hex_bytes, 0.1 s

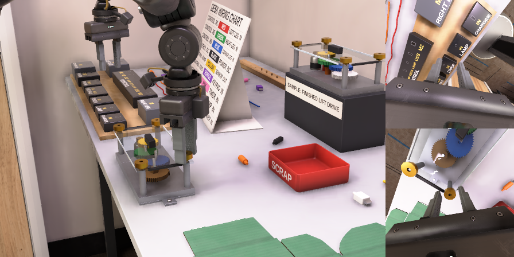R -26 383 905, 0 100 -1, 40 0 92, 39. L -240 318 1390, 0 100 0, -81 0 -59, 35. Base. Camera 1272, -1 35 94, 100 3 0

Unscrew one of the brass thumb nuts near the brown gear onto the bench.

80080080080180086DA62800800800800800800AE8800800800
